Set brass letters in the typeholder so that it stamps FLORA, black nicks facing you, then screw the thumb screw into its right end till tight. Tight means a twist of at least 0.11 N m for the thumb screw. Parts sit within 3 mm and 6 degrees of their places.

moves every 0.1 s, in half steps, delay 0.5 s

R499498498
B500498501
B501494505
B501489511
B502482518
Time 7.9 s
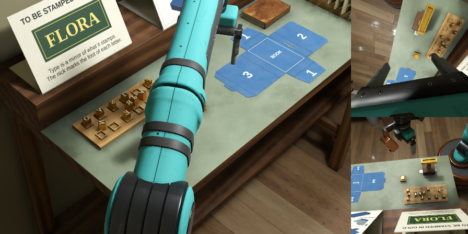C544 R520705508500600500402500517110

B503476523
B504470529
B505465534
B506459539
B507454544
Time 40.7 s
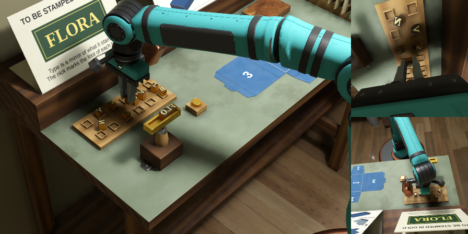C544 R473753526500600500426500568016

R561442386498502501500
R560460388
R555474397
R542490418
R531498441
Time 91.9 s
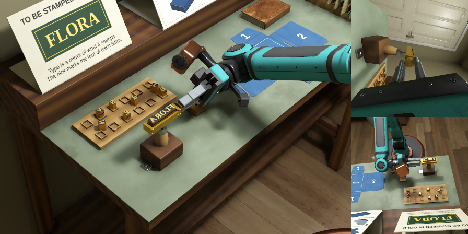C544 R505736500433500426523405479024

R501498497515500515515
R501498497554500559506
R501498497579500585500
R502498499592500599500
R502498499594500605500
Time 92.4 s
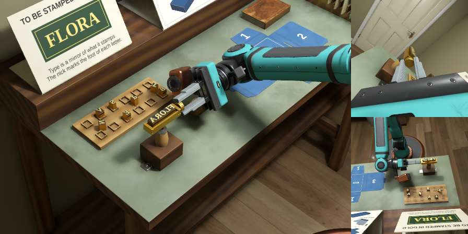C544 R505736500432500426459417538024

R502498499594500605500
R501498497594500605500
R501498497596500604500
R501496497596500604500
R502498499596500604500
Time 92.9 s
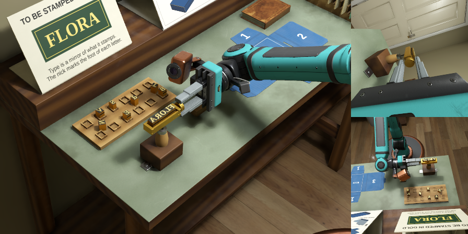C544 R505736500432500426502400498030

R502498499594498605500
R502498499594498605500
R502498499594498605500
R501498497593500601500
R501498497588500595500
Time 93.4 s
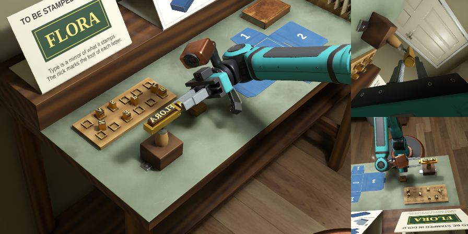C544 R505736500432500427559441445030

R501498497555500561500
R502498499514500516489
R502498499467500464500
R502498499435500426500
R502498499415500406500
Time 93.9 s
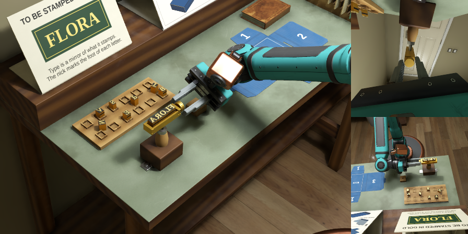C544 R505736500432500426566545440030

R502498499407500399493
R502498499404500396504
R502498499406500395500
R502498499406500395500
R501498497406500395500
